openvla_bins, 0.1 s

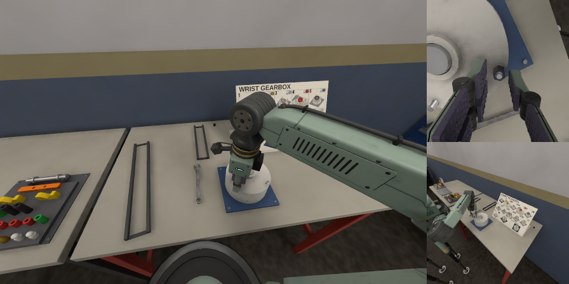R 75 126 444, 0 74 67, -36 63 -69, 24. Base. Head -8 42. Camera 489, 0 -74 -67

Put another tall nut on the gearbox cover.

128 125 126 128 128 128 52 128 128 128 128 128
